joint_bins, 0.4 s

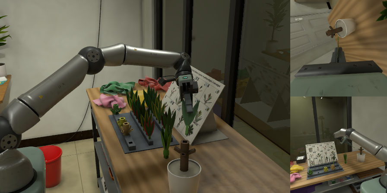R joints -30 59 -37 51 -19 93 27, 667 7 247, -17 -78 -61, 28 55 -79, 2. Torso joints 505. Base. Camera 230 -918 703, 26 89 -37, 96 -29 -2

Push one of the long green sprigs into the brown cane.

127 134 121 140 118 124 134 1 128 128 128 128
